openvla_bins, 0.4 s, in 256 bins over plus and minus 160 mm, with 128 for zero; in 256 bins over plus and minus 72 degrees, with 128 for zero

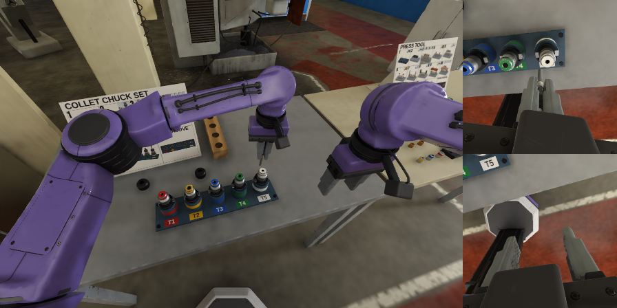R 247 73 428, 0 66 75, 98 -15 13, 59. L 92 -1 542, 0 66 75, 100 1 -1, 9. Base. Head 0 49. Camera 1473, 0 -66 -75

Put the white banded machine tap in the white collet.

128 128 128 128 128 128 161 130 137 138 128 128 128 0 128 128 128 128 128
